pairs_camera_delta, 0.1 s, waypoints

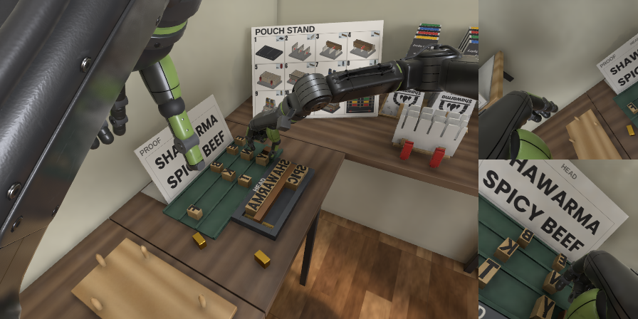R 62 -26 748, 0 74 67, -85 -35 39, 25, tips 15 19 124, 15 74 125, 6 43 74, -10 40 66, -21 39 60. L -92 -18 284, 7 77 64, 85 29 -44, 96, tips 15 12 123, 21 -106 124, 4 -106 125, -13 -107 122, -28 -104 102. Base. Camera 514, -7 -77 -64

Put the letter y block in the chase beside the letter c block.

R: position x=+0 y=+0 z=+0 rotation rx=-0.3 ry=-0.5 rz=+0.0 grip=+1 thumb thumb_x=+0 thumb_y=+0 thumb_z=+0 index index_x=+0 index_y=+1 index_z=+0 middle middle_x=+0 middle_y=+0 middle_z=-1 ring ring_x=+0 ring_y=+1 ring_z=-1 little little_x=+0 little_y=+0 little_z=-1 | L: position x=+0 y=+0 z=+0 rotation rx=+0.0 ry=+0.0 rz=+0.0 | base forward=+0 left=-1 turn_left=+0.0
